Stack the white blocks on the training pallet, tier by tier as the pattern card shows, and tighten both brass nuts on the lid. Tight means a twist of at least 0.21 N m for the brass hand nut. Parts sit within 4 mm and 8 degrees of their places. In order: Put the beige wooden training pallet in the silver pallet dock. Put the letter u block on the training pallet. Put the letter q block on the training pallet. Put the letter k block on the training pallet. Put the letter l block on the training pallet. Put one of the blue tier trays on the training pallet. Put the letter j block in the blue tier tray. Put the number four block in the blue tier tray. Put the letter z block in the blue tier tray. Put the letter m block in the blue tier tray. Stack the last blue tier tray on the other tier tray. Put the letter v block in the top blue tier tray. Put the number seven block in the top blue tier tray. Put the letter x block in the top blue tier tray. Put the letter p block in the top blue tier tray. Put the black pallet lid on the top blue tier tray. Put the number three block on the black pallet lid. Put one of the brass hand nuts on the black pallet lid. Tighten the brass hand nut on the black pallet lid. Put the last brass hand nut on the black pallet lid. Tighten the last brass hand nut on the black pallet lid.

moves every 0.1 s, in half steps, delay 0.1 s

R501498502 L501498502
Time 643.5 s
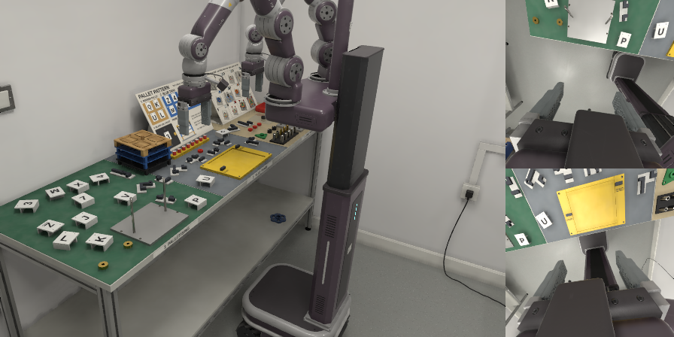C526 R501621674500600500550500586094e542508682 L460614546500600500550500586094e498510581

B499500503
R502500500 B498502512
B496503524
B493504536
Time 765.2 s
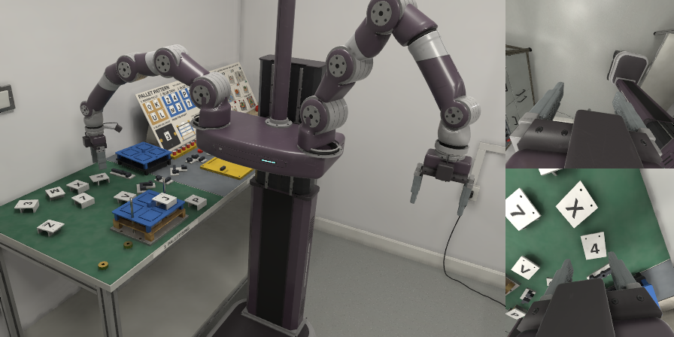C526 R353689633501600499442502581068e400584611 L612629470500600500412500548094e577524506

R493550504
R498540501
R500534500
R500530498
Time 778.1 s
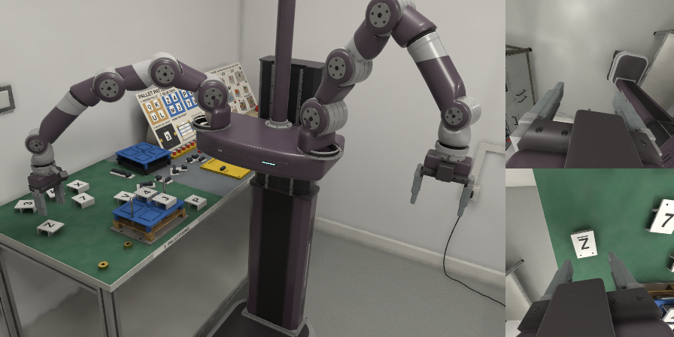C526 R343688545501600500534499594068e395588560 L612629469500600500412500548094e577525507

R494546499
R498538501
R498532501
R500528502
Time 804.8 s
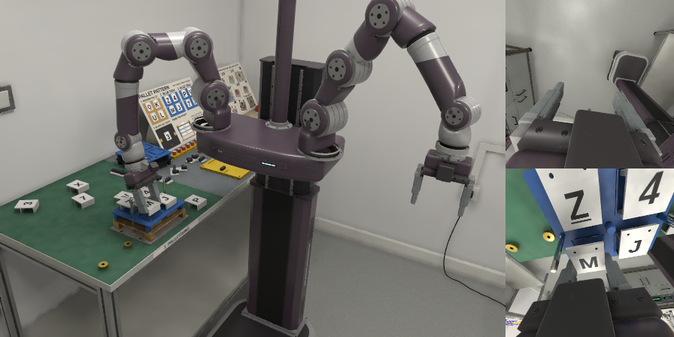C526 R424682545528595484549500587052e419559559 L612629469500600500412500548094e577525507

hold
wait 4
R498500501
hold
hold
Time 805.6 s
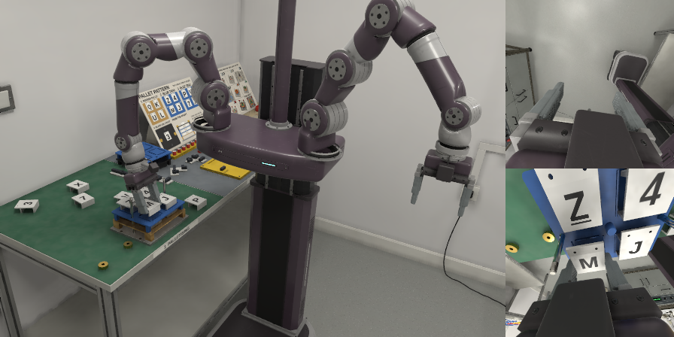C526 R423683545528595484549500587052e419560559 L612629469500600500412500548094e577525507

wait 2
R503500503
R505502503500498500500
R503504503
R501506502
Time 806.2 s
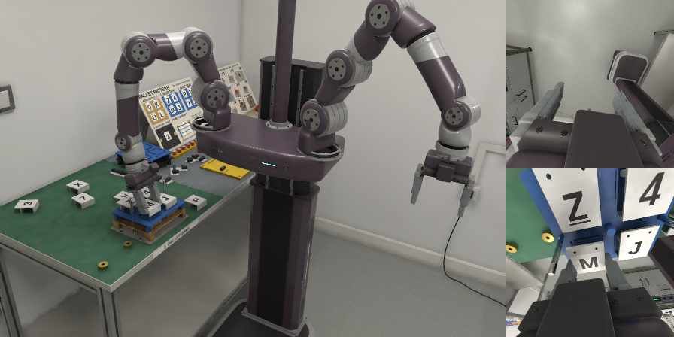C526 R424683545528595485548500587052e419560559 L612629469500600500412500548094e577525507

R501506502
R500506502
R500508502
R500508502
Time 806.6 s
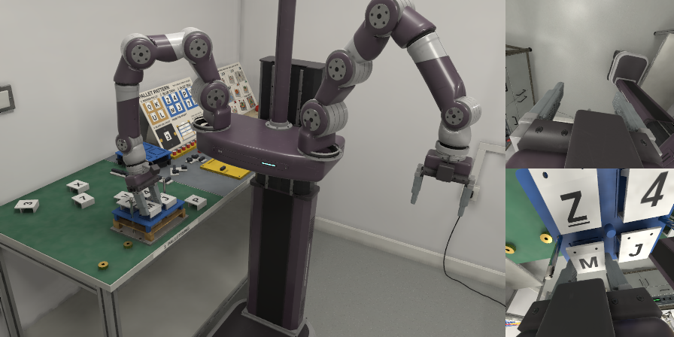C526 R424685545528595485548500588052e419562559 L612629469500600500412500548094e577525507

R500506502
hold
R500502500
R500502500
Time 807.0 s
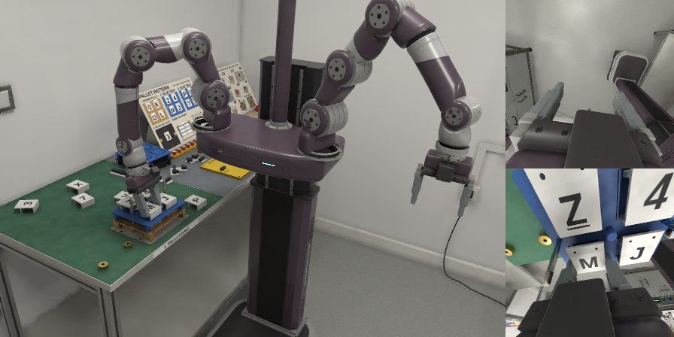C526 R424686546528595485548500588052e418563559 L612629469500600500412500548094e577525507

R500504502
hold
R500502500
R500500500
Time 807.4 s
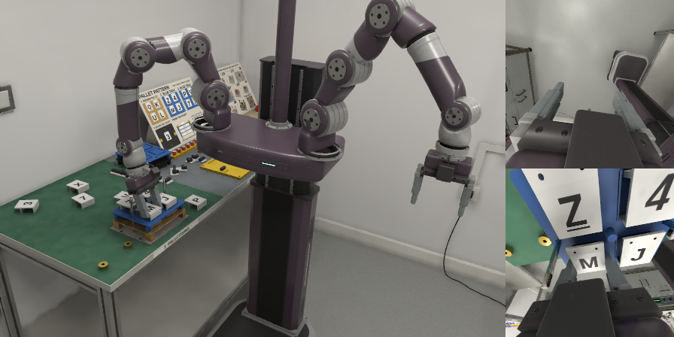C526 R424687546528595485548500588052e418564559 L612629469500600500412500548094e577525507

hold
hold
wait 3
R500500500500500500515
R500500500500500500510
